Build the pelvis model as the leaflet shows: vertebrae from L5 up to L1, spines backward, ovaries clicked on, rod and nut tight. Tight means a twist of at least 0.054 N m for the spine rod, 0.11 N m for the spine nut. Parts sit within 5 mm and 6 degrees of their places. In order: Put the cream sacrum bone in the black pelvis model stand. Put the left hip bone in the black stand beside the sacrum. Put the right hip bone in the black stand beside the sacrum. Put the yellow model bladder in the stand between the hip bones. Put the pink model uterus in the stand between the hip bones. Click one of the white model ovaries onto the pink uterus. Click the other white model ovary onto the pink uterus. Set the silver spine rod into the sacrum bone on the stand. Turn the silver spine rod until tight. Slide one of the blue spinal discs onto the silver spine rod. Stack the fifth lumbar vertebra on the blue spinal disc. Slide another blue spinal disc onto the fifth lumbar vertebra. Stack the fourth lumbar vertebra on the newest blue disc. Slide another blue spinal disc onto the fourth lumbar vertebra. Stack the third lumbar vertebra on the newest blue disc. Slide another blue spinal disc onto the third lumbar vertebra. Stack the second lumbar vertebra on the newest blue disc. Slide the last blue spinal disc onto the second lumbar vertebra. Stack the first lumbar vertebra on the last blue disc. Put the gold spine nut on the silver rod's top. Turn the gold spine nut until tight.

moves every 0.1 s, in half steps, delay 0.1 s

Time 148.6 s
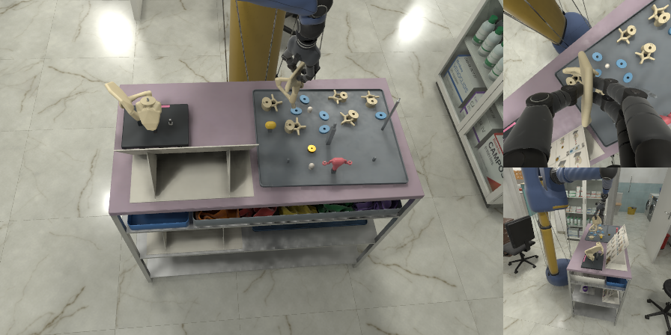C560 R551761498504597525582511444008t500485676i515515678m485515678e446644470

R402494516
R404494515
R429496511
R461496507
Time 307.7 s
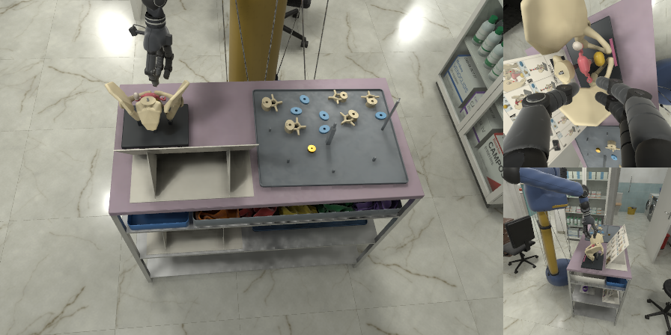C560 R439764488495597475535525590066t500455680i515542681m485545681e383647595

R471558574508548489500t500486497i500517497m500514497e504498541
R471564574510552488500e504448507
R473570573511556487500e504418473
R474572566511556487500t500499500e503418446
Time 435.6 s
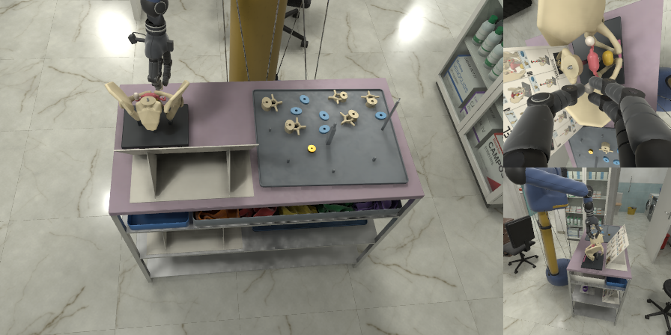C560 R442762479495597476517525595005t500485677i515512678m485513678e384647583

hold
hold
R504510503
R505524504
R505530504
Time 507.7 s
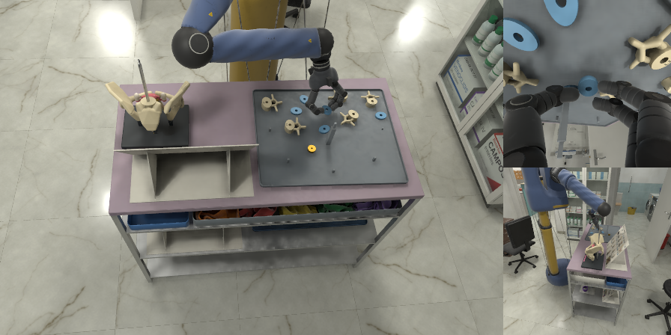C560 R592810494527589463589491545024t500476658i515526661m485520658e473710470

R464474487502488504500
R443464478502484504500
R425452470504480503500
R417446467504478503500
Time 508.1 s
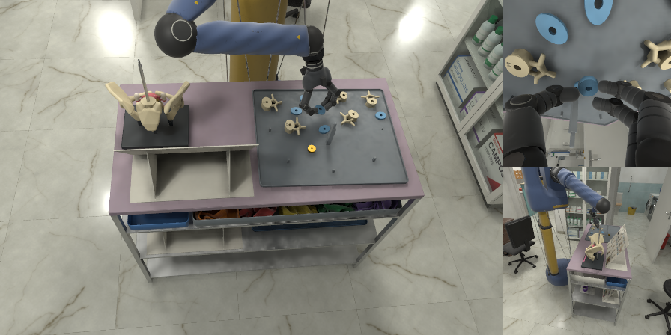C560 R581804489528590468584493554024t500476658i515526661m485520658e457696472

R414442466504478503500
R414442471504480503500
R411440477504480503500
R409438482504482503500
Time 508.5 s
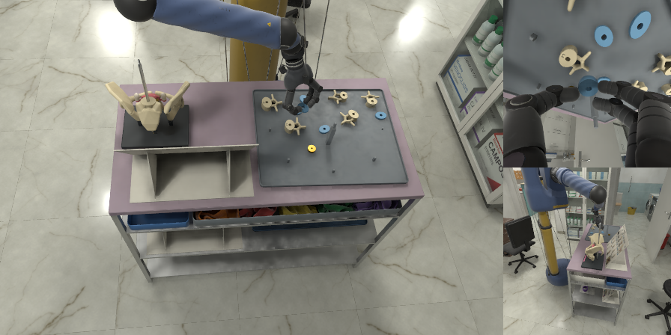C560 R562792482531592474575494566024t500476658i515526661m485520658e435672480

R407440483503482501500
R408444485503482501500
R408442485503482501500
R410436484503482501500e435384587
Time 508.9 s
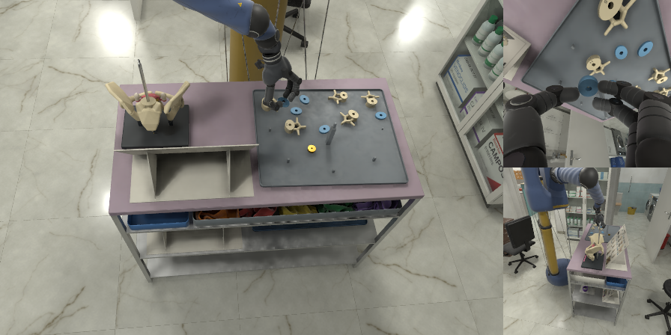C560 R542780478533592480565493576024t500476658i515526661m485520658e419646495

R409434482503482501500
R409436482502482499500
R408440485502482499500
R411440486500482500500
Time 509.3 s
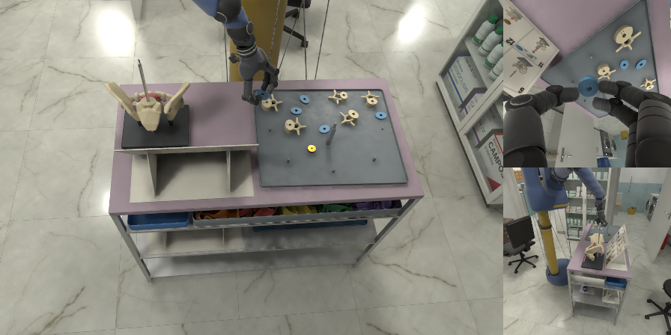C560 R523766474535593486554492584024t500476658i515526661m485520658e408623514

R411440486500484500500
R409440487502484499500e479430588
R407438491502484499500
R405438496502484499500
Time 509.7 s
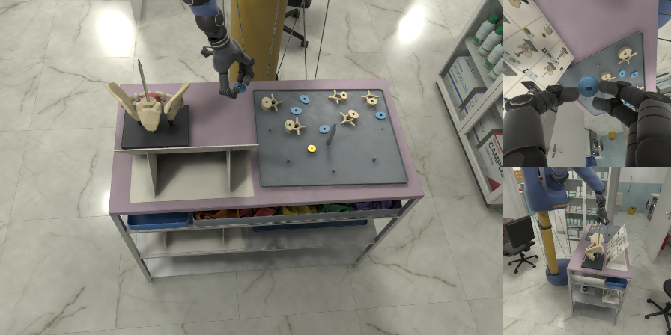C560 R503754470537592490544492590024t500476658i515526661m485520658e403607533

R406440498500484500500
R408444497500484500500
R410448498502484499500t500505499i500492497m500499500
R410450496501484497500
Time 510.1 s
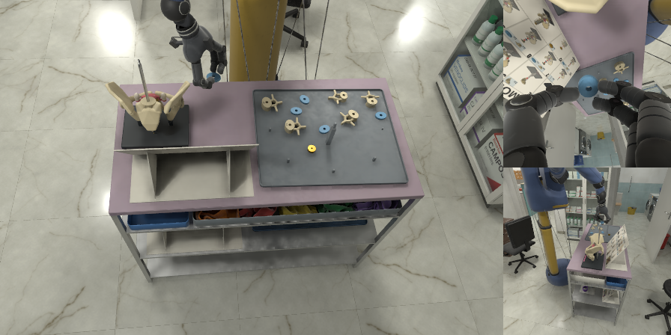C560 R483741469538592495532492594024t500476658i515526661m485519658e403593549

R410450496501484497500
R410450496499486498500e509468534
R408450497499486498500e511470526
R407452500501484497500e512470519
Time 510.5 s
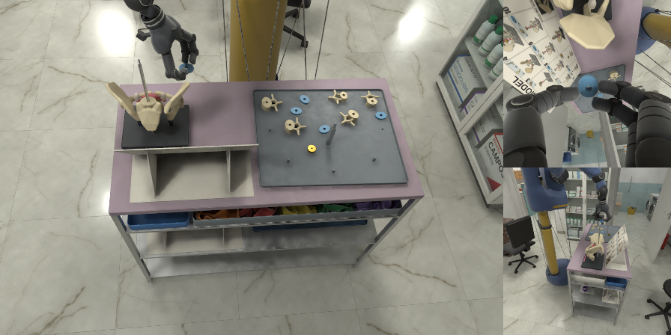C560 R465732468540591499523492597023t500476659i515525661m485519658e405586557

R403454501501484497500
R402458500499484498500
R409464499499484498500
R421474501499484498500
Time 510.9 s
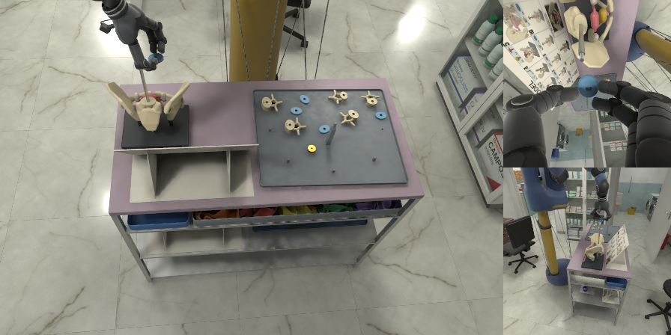C560 R442722468542590504509492599023t500476659i515525661m485519658e409577561

R448488500500488500500
R475502500502492499500
R493504499
R500500500
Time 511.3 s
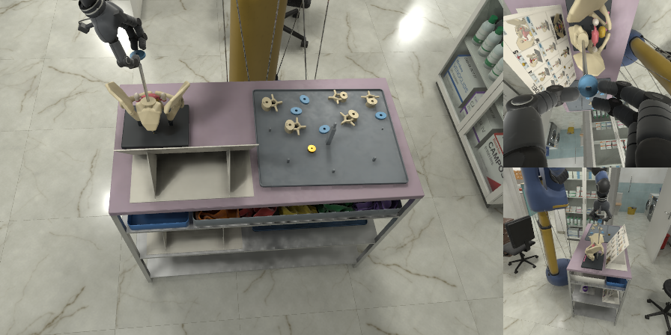C560 R434722467543590507502491600023t500476659i515525661m485519658e411575558

hold
hold
hold
hold
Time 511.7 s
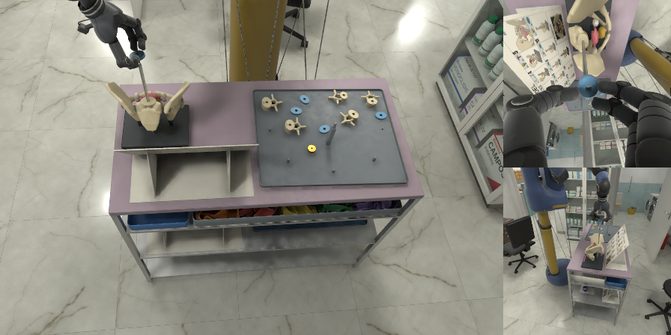C560 R434722467543590507502491600023t500476659i515525661m485519658e411575558

R504498498
hold
hold
R503498501
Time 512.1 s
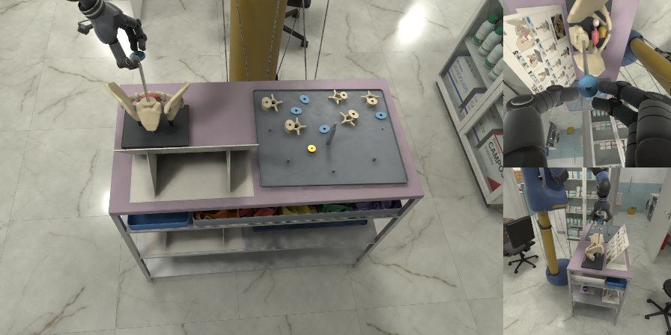C560 R434722467543590507502491600023t500476659i515525661m485519658e411575558

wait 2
R504502500499500503500
R504508500
R504514500500500504500
R503516501500500504500
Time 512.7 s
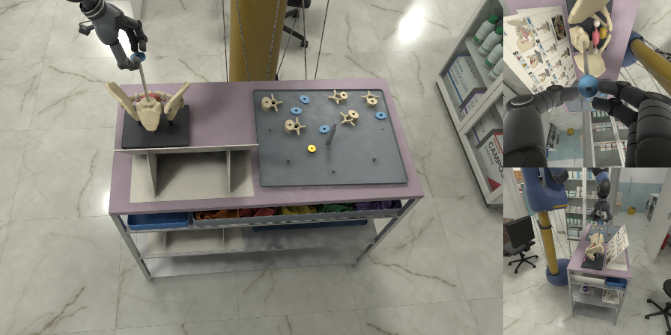C560 R434723467542591507503491600023t500476659i515525661m485519658e411576557

R503514501500500504500
R505514502500500504500
R505512502
R505510502
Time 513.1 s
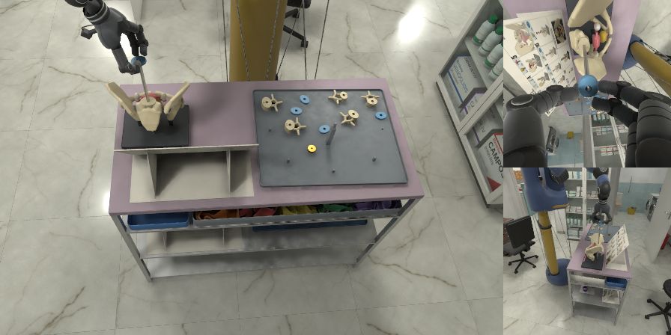C560 R434727467539592507503491600023t500476659i515525661m485519658e411577555

Rt500506497
hold
hold
R501508502
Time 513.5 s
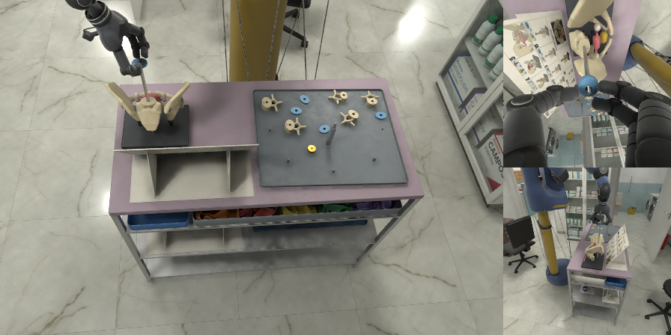C560 R434728467539592507503491600023t500477659i515525661m485519658e411577554

R501524502
R501546502498500501500
R501566502
R504576500
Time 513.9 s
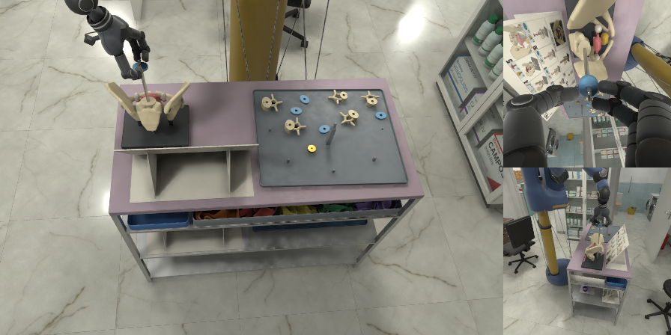C560 R434736467539592507503492600023t500477659i515526661m485519658e409583550

R504578500498502501500e478560462
R503578501e480560466
R501574502e483558464
R499572503
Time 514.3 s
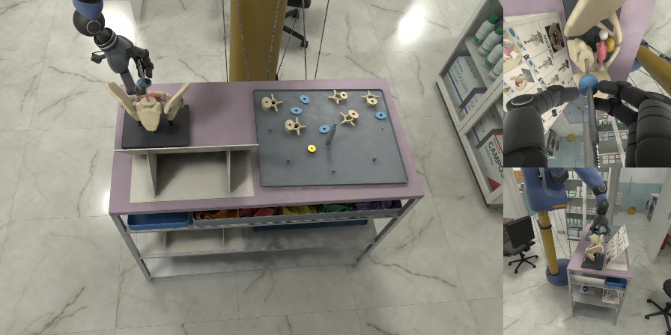C560 R434754466539592506503492600023t500477659i515526661m485519658e405594544

R499568503496502502500
R500556504
R500536504
R502522504
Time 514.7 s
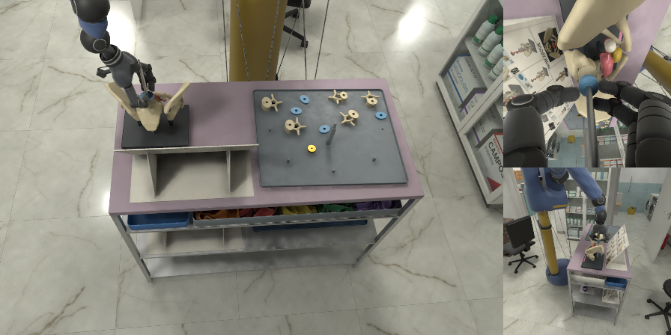C560 R434767467539592505504493600023t500477659i515526661m485519658e403601539

R504512503
R504504503
Rt500504498i500493498
Rt500501499i500498499
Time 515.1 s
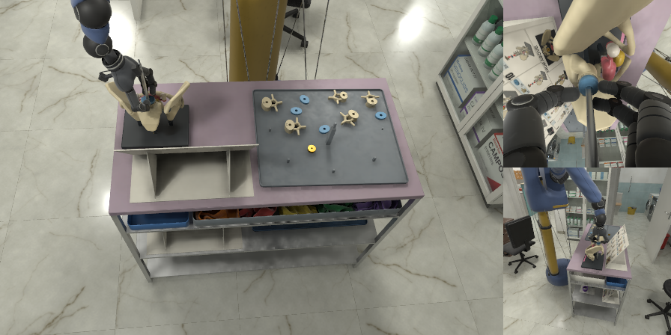C560 R434770467538592504504494600023t500477659i515526661m485519658e403602538

Rt500499500i500501500m500501500
Rt500498500i500503500m500502500
Rt500496500i500504500m500504500
Rt500495500i500505500m500506500
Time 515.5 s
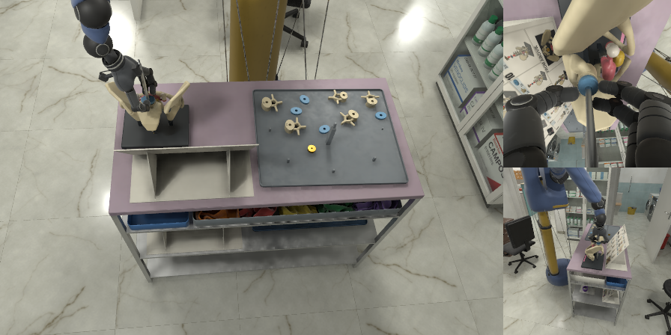C560 R434770467538592504504494600027t500475659i515528661m485520658e403602538

R501498502t500492500i500506500m500510501
Ri500503500
Ri500501499m500506501
Rm500503501
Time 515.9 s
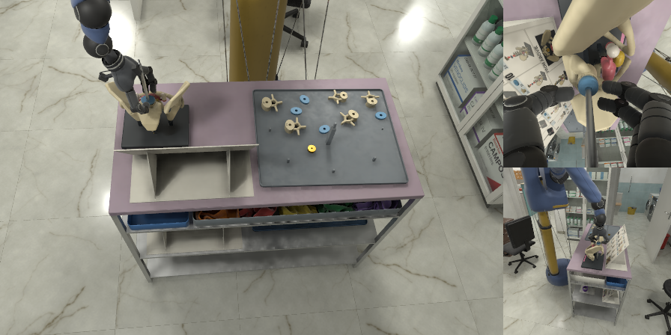C560 R434770467538592504504494600041t500468659i515532661m485529659e403602538

Rm500502501
hold
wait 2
R498486501
R493472499
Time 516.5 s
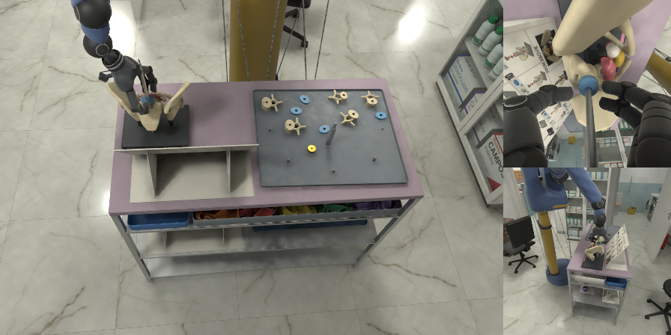C560 R434769467539592504504494600042t500467659i515532660m485531660e403602538

R481450499
R469432501
R458424502e507470521
R454428499
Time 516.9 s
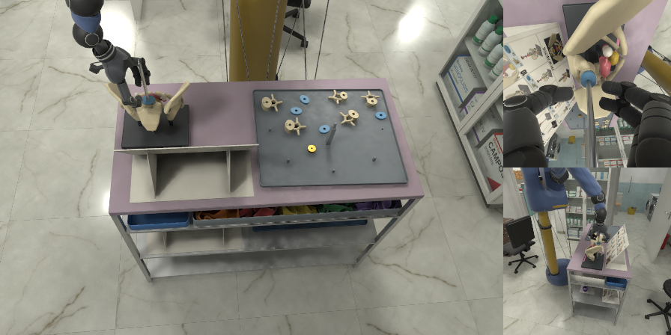C560 R427757466538592504504494600042t500467659i515532660m485531660e405593544

R467448497
R480466497
R492484498
R500494500
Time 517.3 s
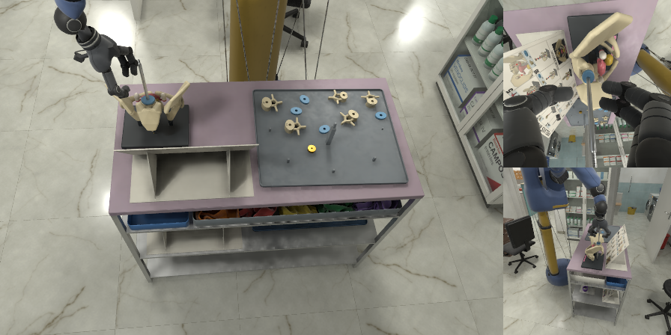C560 R422749465538592504504494600042t500467659i515532660m485531660e406589547

hold
hold
hold
hold
Rt500498503i500502503m500503503
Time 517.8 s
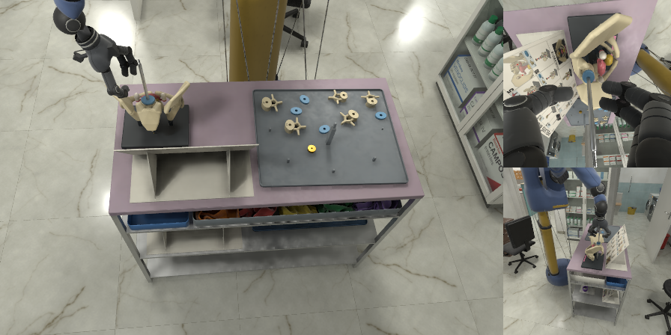C560 R422749466538592504504494600042t500467659i515532660m485531660e406589547

Rt500490509i500515512m500515512
Rt500465519i500536519m500536519
Rt500454516i500544515m500544515
Rt500458507i500537506m500538506
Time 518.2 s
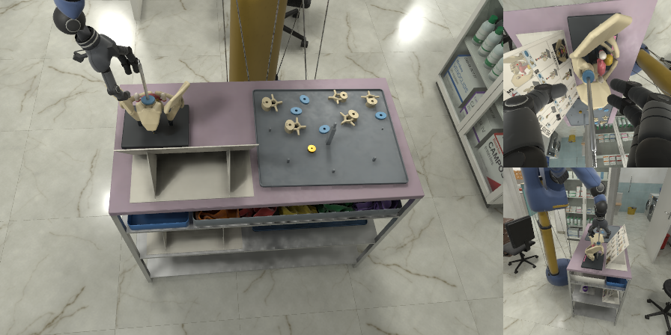C560 R422749465538592504504494600108t500435678i515566679m485565679e406589547

Rt500477500
Rt500487498i500512499m500512499
Ri500507499m500507499
Rm500504499
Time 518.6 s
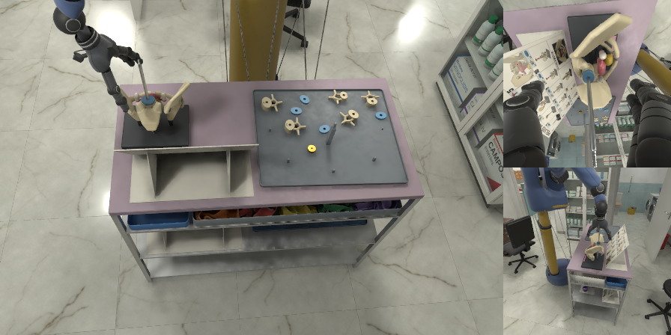C560 R422749466538592504504494600152t500409677i515589678m485590678e406589547

R505492502t500509500i500490500m500491500
R512480501500498500500t500512500i500488500m500488500
R531468506t500510499i500489499m500489499
R559462514497496499500t500508499i500490499m500490499
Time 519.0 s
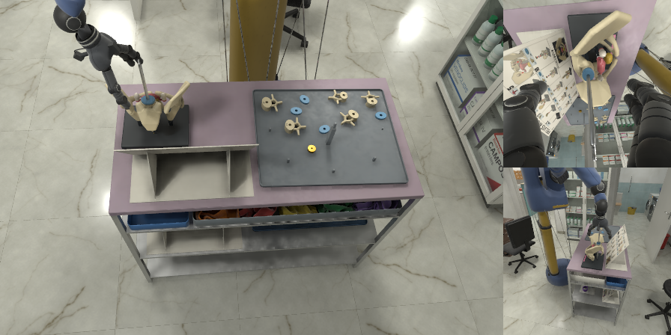C560 R423747466538592505504494600139t500418677i515579679m485580679e407588547

R583464520496494500500t500507500i500489500m500489500
R597472521496494500500t500507500i500488500m500488500
R602486525497494499500t500507500i500488500m500488500e496504509
R602494530497494499500t500507500i500488500m500488500
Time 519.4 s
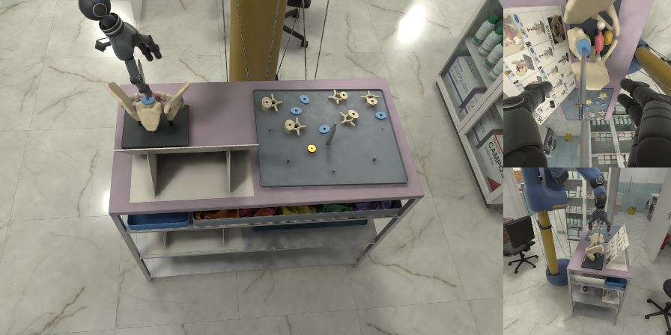C560 R441740470538592503500497600117t500427677i515566678m485567678e408582552

R600504531497494499500t500507500i500488500m500488500
R597514534499496498500t500508499i500488500m500488500
R599522533498494496500t500509499i500488500m500488500
R598526532496494497500t500509500i500488500m500488500
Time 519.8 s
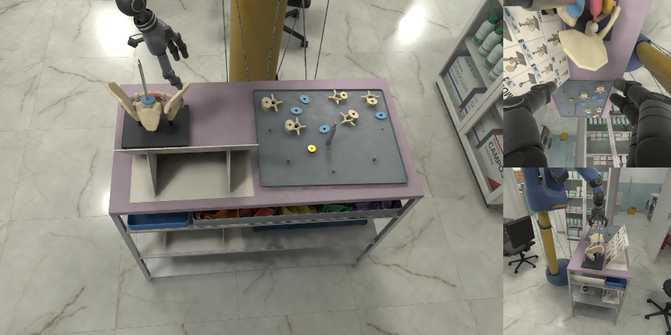C560 R465743478538592503495499600090t500438676i515550678m485550678e407584553

R598532532497494499500t500510500i500495500m500495500
R597538530499494498500t500510500i500495500m500495500e488548452
R596546531499494498500t500510500i500496500m500496500e489556445
R590554534499494498500t500511500e492558438
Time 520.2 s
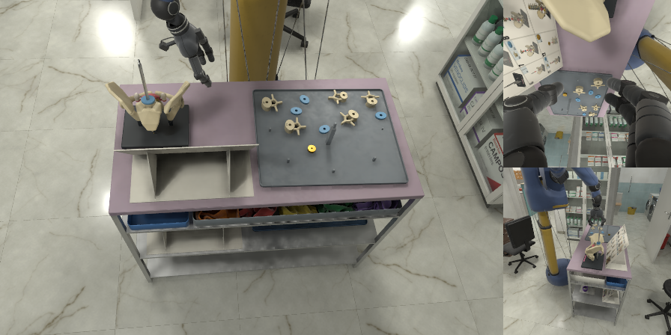C560 R486752484539592504491500600070t500450676i515542678m485543678e405593544

R585556536500494500500t500502500i500497500m500497500e497560434
R580556537500496500500t500502500i500499500m500499500
R576560537499496498500t500502500i500499500m500499500
R571566535499494498500t500506499i500496499m500496499
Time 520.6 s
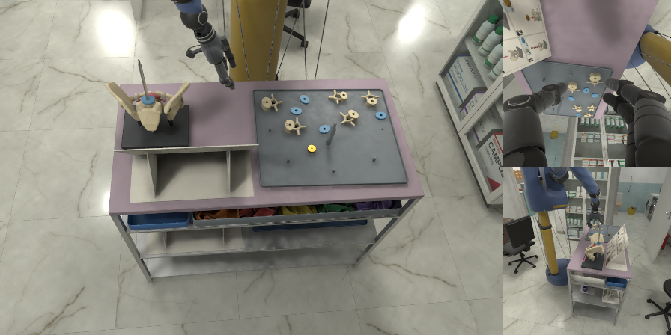C560 R503765492539592505487500599063t500455677i515540678m485541678e405606529

R565570529500494500500t500501500i500499500m500499500
R565574524500496500500t500503500i500498500m500497500
R568578525500496500500t500500501i500502500m500502500
R566582526500496500500i500502500
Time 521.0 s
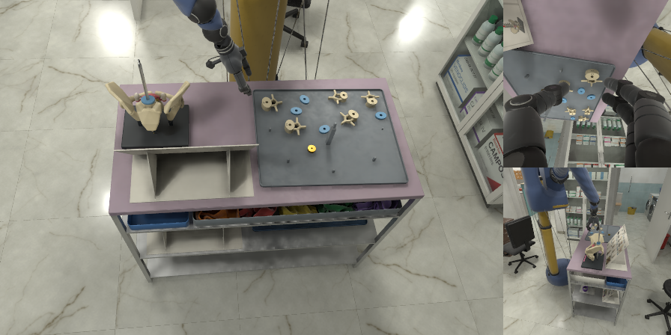C560 R517782498539592507483500599058t500458676i515538678m485538678e410624512

R561582526500496500500m500502500
R552578525499496498500
R539564522
R524540515498498501500
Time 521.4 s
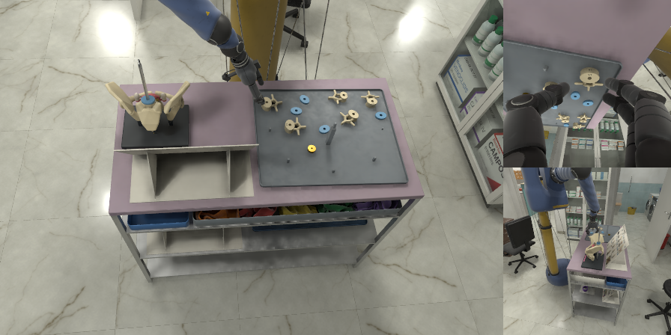C560 R528799502540591509480499598060t500458677i515540678m485540678e416643498

R511518508
R502506504
hold
hold
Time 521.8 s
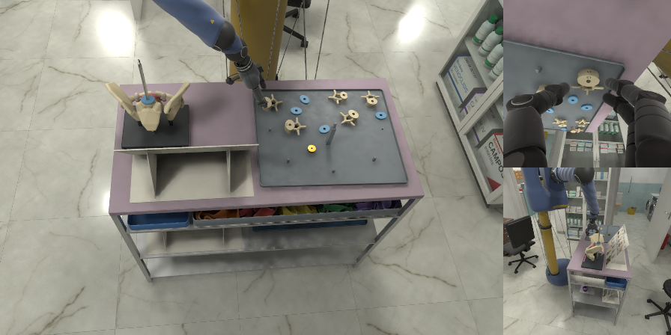C560 R529802503539592508479500598060t500458677i515540678m485540678e418646496

hold
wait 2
R500496504
hold
hold
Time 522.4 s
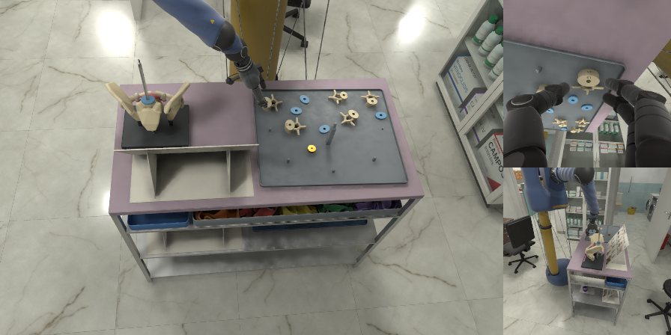C560 R529802503539592508480500598060t500458677i515540678m485540678e417646497

hold
R506510506
R513526507500498500500
R517544507
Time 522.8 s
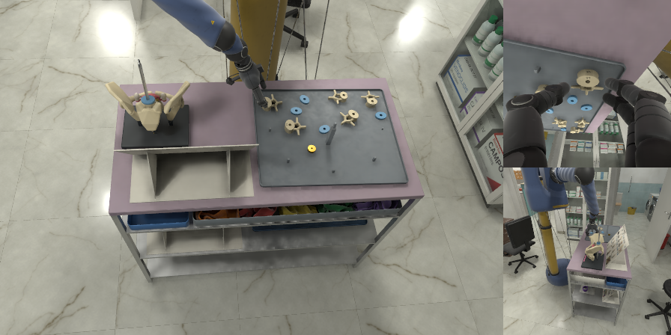C560 R531805504539591509479500598060t500458677i515540678m485540678e419649495

R519550506
R519542506
R514528506
R507512505
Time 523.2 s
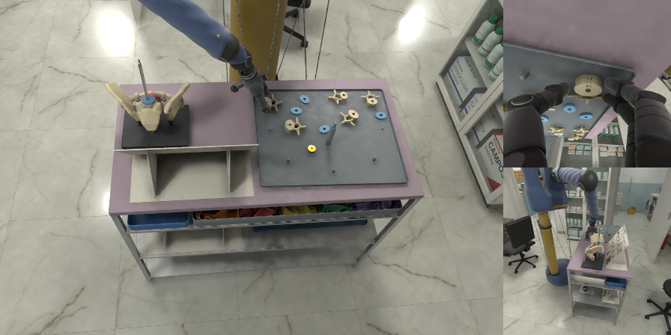C560 R534814504539591509479499598060t500458677i515540678m485540678e423658491

hold
hold
Rt500505499i500496500m500496500
Ri500495500m500495500
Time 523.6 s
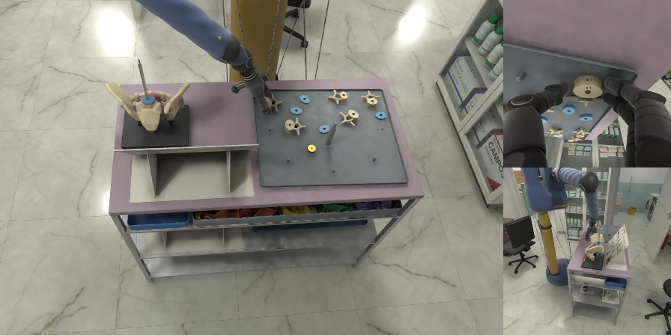C560 R535814505539592509479500598059t500458677i515539678m485540678e423658490

Rt500505500
Rt500504500i500495500m500495500
Rt500504500i500495500m500495500
Rt500505500i500495500
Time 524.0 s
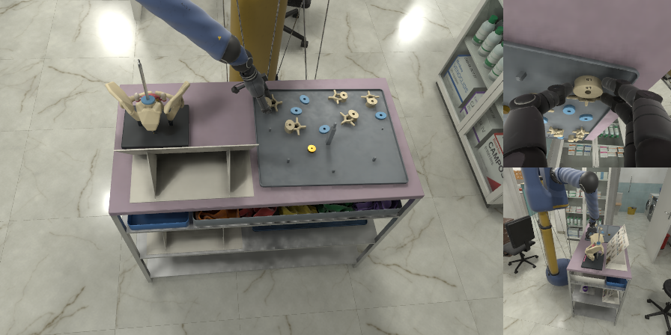C560 R535815505539592509479500598048t500464676i515533678m485535678e423658490

Rt500499500i500496500m500501500
Rt500501500i500500501m500499500
Rt500505499i500497499m500496499
Rt500511497i500494498m500492498
Rt500513497i500491498m500490498
R501496502i500492498
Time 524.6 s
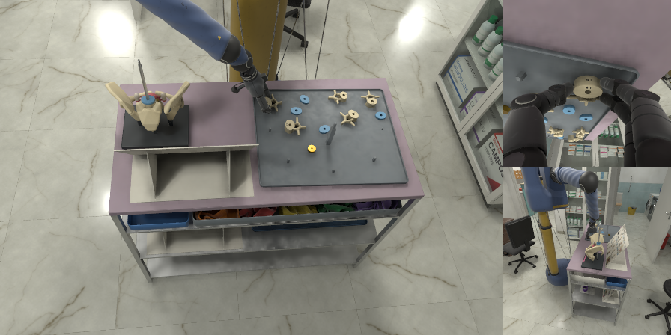C560 R535815505539592509479500598045t500465676i515531678m485534678e423658490

R501490502i500491498m500490498
R501482502
R502470504
R505462504
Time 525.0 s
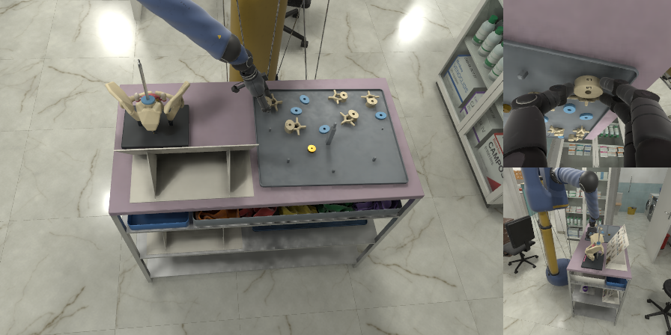C560 R534812504539592509479500598044t500466676i515531678m485534678e422656491

R505462504
R501472502
R501484502
hold
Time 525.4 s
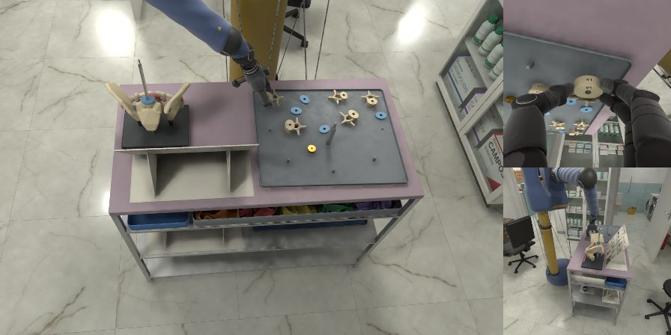C560 R535806505539592509479500598044t500466676i515531678m485534678e421653493

hold
hold
R496488502500504500500
R492478498501508502500
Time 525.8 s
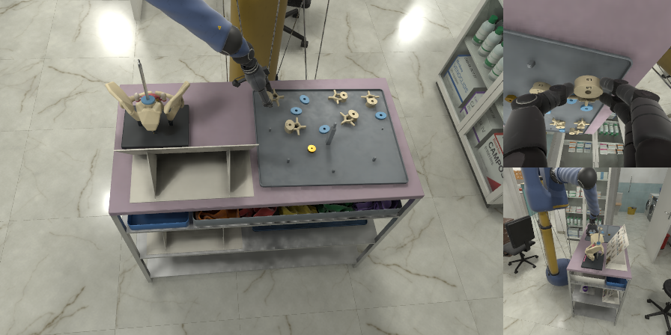C560 R535806504539592509479500598044t500466676i515531678m485534678e420652493

R476462490502516504500
R463448481503522505500e472444537
R451434472503526505500e465430553
R442424463506530506500
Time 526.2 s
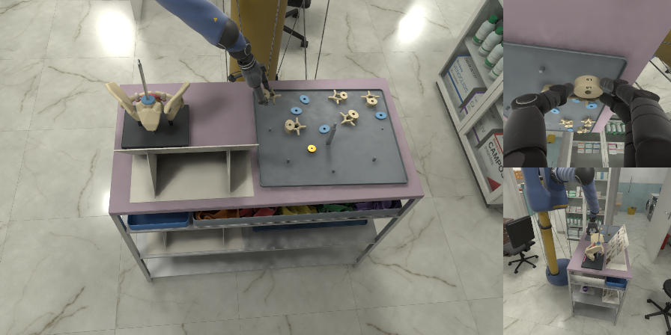C560 R530799502538592506490498599044t500466676i515531678m485534678e417645497

R432418461506530506500
R428416463504530507500
R428416466503532505500
R428418470503532505500
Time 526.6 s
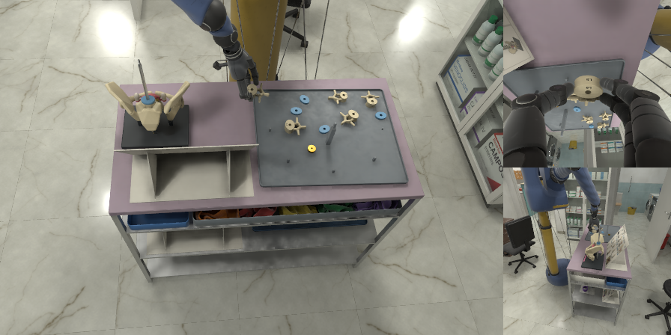C560 R514780492534594500515495599044t500466676i515531678m485534678e408621516

R427416473503532505500e480418585
R426416471501532506500e483424588
R428418470500534504500
R428420470500534504500
